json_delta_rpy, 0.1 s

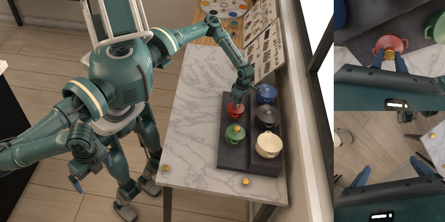R 275 -381 379, 0 0 -100, 0 100 0, 110. L 381 433 115, 0 0 -100, -11 -99 0, 31. Base. Camera 737 -598 1216, -41 52 -75, 78 63 1

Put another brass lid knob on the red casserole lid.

{"left": {"position": {"x": -0.4, "y": -0.3, "z": 1.0}, "rotation": {"roll": -0.1, "pitch": 0.0, "yaw": -0.2}, "grip": 0.42}}
